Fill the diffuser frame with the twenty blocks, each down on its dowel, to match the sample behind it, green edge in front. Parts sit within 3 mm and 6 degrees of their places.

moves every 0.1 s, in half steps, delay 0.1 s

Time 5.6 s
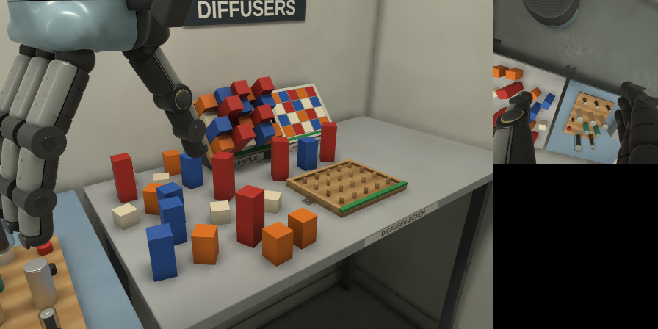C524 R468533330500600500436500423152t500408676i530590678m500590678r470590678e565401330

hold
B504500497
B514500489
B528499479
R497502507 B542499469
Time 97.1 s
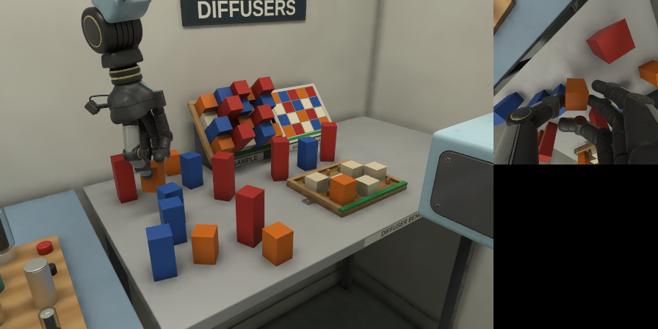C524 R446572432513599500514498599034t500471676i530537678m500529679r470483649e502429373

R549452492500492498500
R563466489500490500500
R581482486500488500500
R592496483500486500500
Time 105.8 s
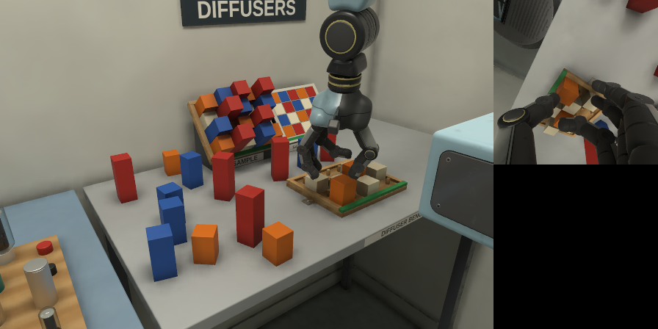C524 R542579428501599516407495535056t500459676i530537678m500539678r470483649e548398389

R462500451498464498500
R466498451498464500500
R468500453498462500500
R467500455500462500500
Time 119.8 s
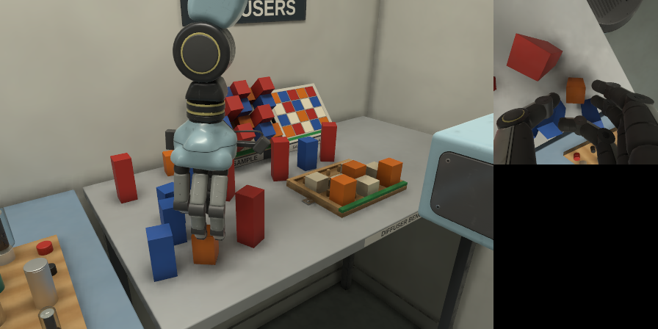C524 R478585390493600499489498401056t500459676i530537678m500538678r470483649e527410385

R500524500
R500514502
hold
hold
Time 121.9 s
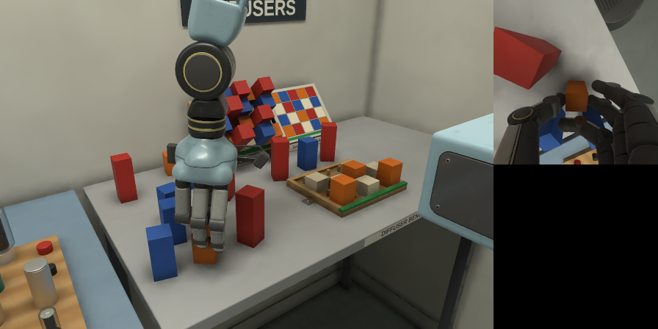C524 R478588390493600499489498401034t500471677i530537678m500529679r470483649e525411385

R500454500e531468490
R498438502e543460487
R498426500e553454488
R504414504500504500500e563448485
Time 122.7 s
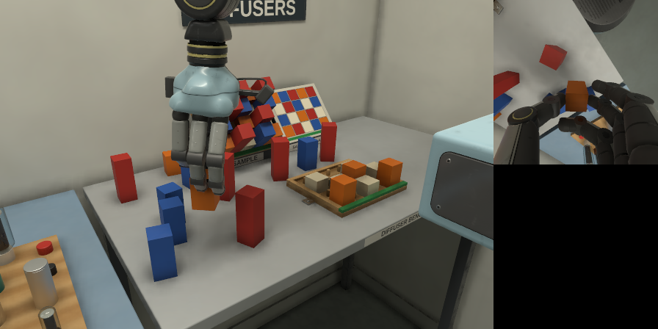C524 R481559393493600499482498402034t500471677i530537678m500529679r470483649e548393379

R552474558500516500500
R563492567498518500500
R573504570498520500500
R574510574500522500500
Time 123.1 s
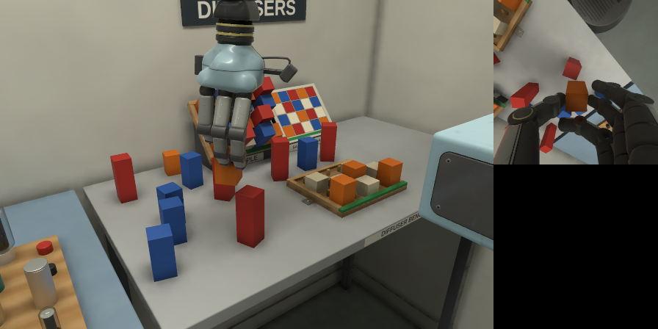C524 R493557406492600500470497405034t500471677i530537678m500529679r470483649e557391382

R572512576500522498500
R574516578500524498500
R576520580500524500500
R578518578500524500500
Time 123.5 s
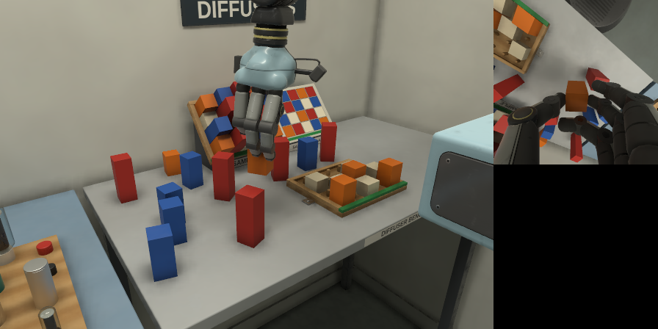C524 R508560422493600501455497411034t500472677i530537678m500529679r470483649e564392389

R578516576500524500500
R574514578500526500500
R570516578500526500500
R570516576500524500500
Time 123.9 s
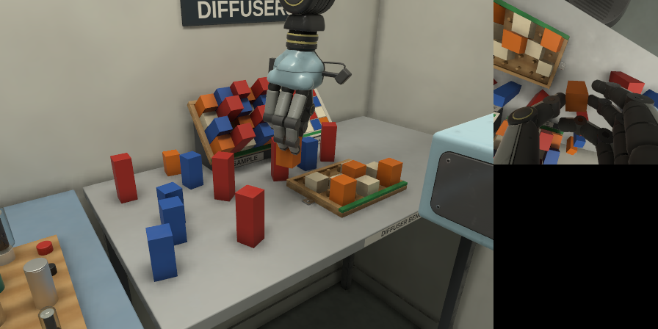C524 R524563438492600501439496420034t500472677i530537678m500529679r470483649e572394397

R571516572500524500500e524514530
R573514572500522498500e526514528
R572512574500522498500e532516531
R576512578500520500500e537518535
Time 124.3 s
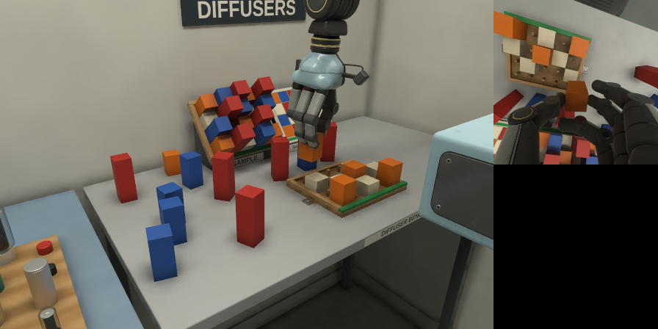C524 R538566453493600502427496431034t500472677i530537678m500529679r470483649e579398404

R574510580502520500500e537518535
R569510572502518500500e536518531
R563508563502514500500
R554508550500512500500
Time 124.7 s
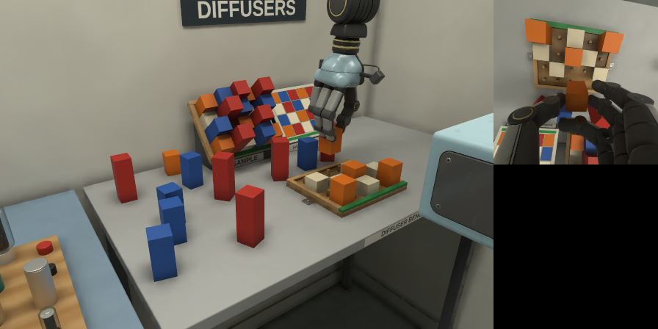C524 R554568469493600503419496442034t500472677i530537678m500529679r470483649e587402411

R543512539500508500500
R528522528502506498500
R517530517502504498500
R505530508
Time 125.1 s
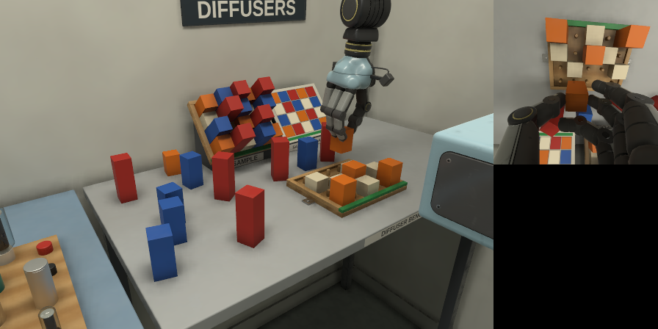C524 R559573474494600503417496445034t500472677i530537678m500529679r470483649e589406416

R504526504
R502516500500500500500
hold
hold
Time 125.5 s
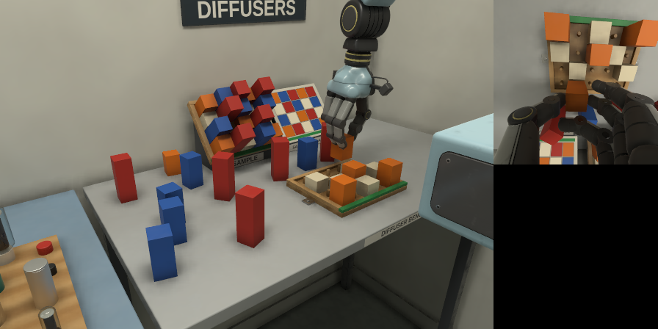C524 R560576475494600503417497445034t500472677i530537678m500529679r470483649e589408418

hold
hold
R498502498502500500500
R496504498504500498500
R496506500
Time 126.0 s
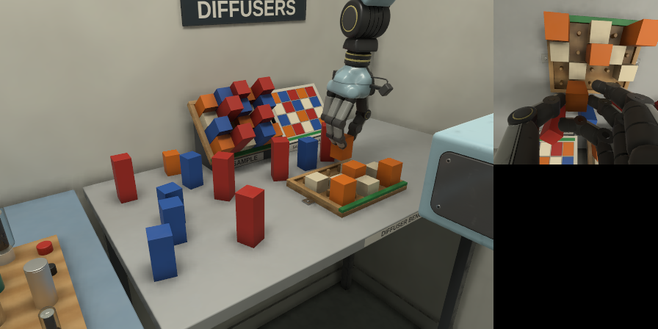C524 R560577475494600505416498445034t500472677i530537678m500529679r470483649e588408418

R496506500
R500508500
R500512500
R500518500
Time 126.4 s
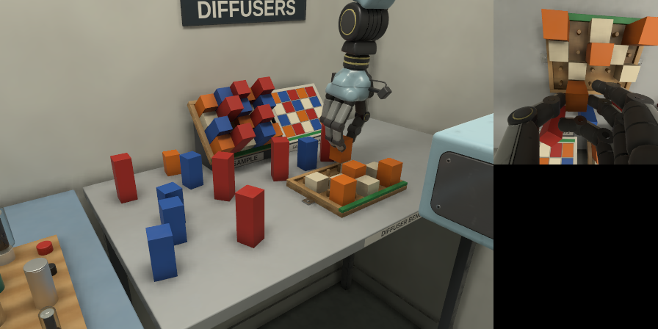C524 R559579475494600505416498445034t500472677i530537678m500529679r470483649e587409419

R502524498
R502524496
R502524496
R500522498
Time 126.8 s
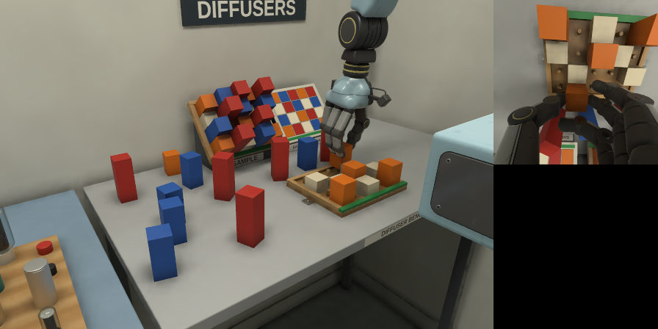C524 R559583474494600505416498445034t500472677i530537678m500529679r470483649e586412422

R500522500
R500516500
R500510498
hold
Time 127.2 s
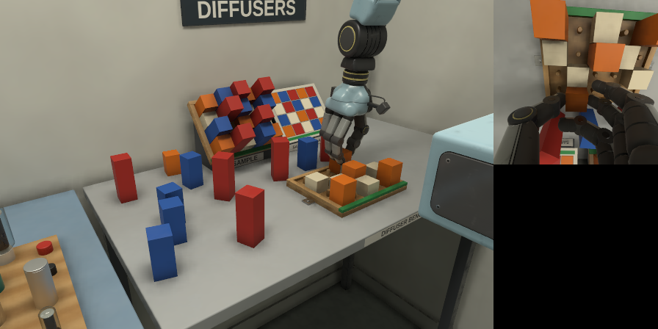C524 R559587474494600505416498445034t500472677i530537678m500529679r470483649e585414424

hold
Rt500486500m500509500
Rt500486499
Rt500486499m500510500
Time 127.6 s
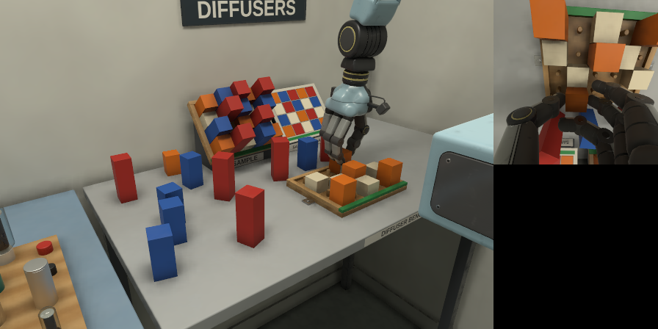C524 R559587474494600505416498445047t500464677i530537678m500534679r470483649e585414424

Rt500489499m500507500
Rt500497500m500502500
Rt500501500m500499499
Rt500503500
hold
Rt500502500
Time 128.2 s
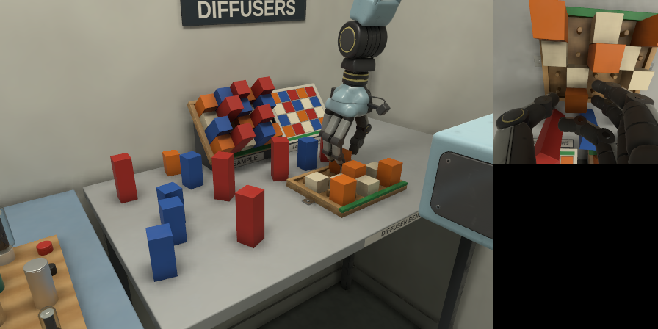C524 R559587474494600505416498445056t500459676i530537678m500538678r470483649e585414424

hold
hold
Rt500485500
hold
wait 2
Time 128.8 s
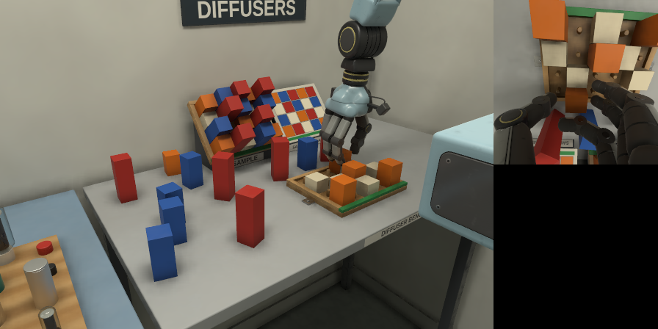C524 R559587474494600505416498445067t500448676i530537678m500538678r470483649e585414424

Rt500497500
hold
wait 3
R500490502
R500480502
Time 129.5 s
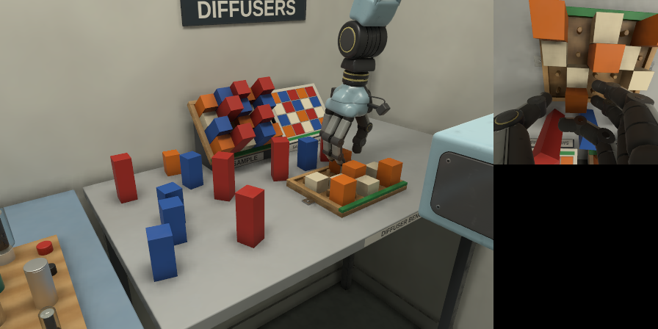C524 R559587474494600505416498445071t500444676i530537678m500538678r470483649e585414423

R498464500
R498452498
R494442500
R486440497500502500500
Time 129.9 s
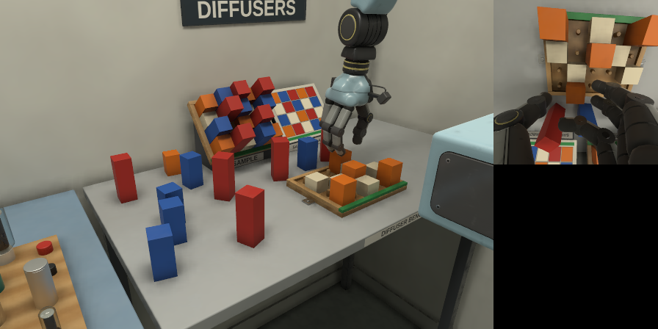C524 R559577474494600506416498445071t500444676i530537678m500538678r470483649e587408418

R469448492
R449460484500502500500e468474467
R427474478e452482470
R412482473502502500500e442488473
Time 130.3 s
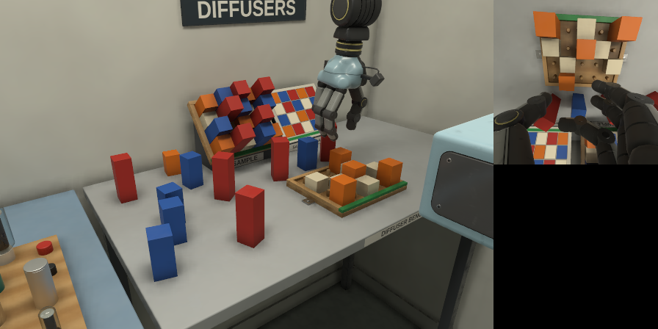C524 R549569472494600506416498446071t500444676i530537678m500538678r470483649e582402411

R402484470502504500500e438492471
R398482470e436492469
R396482468502502502500e436494469
R396482470504504502500e436494467
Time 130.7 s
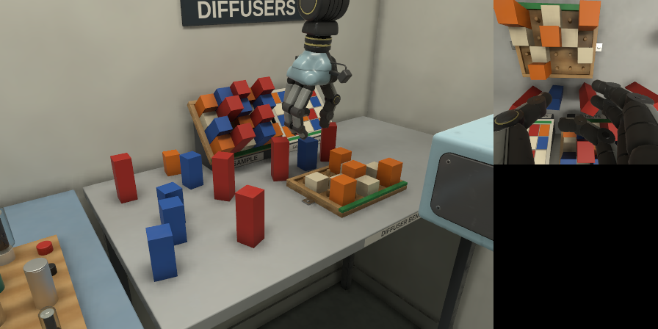C524 R526565465494599508414499448071t500444676i530537678m500538678r470483649e569401405

R398482474
R399482478502504500500
R397484484502504500500
R396484492504504502500
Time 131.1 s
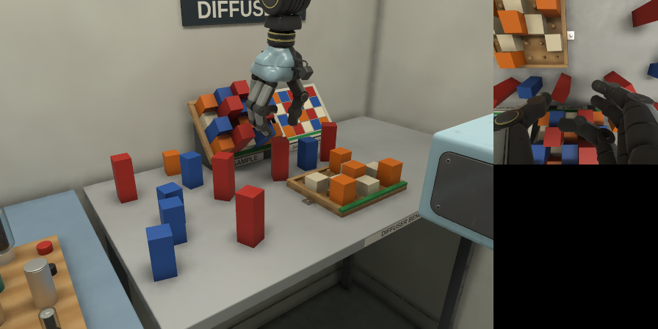C524 R508562461494599510413499451071t500444676i530537678m500538678r470483649e556401399

R398482502504504502500
R401480510
R400480518502504500500
R398480524504504500500
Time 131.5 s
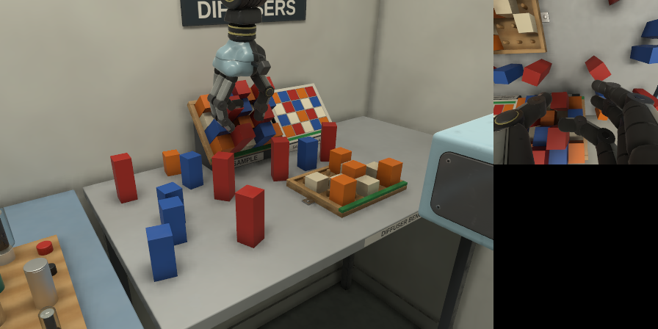C524 R487558463494599511412500453071t500444676i530537678m500538678r470483649e546405397

R399480532504504502500
R401480540504504502500
R404482545
R402488544504504502500
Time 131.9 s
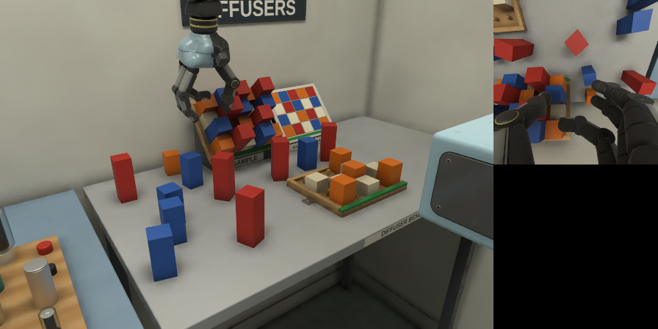C524 R466554470494599514410500456071t500444676i530537678m500538678r470483649e536412398

R406496543
R415504541e447558514
R427522538502502502500e451562514
R439540533504502502500e455564517
